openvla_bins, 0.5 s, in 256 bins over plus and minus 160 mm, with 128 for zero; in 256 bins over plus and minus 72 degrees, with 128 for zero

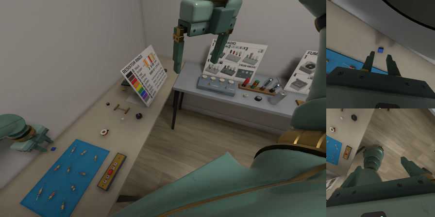R 91 -123 291, 0 64 77, 91 -32 26, 110. L -599 192 560, -11 63 77, 7 -77 64, 34. Base. Camera 608, 0 -64 -77

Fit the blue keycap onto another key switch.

128 128 128 128 128 128 255 128 129 129 128 128 128 80 128 128 128
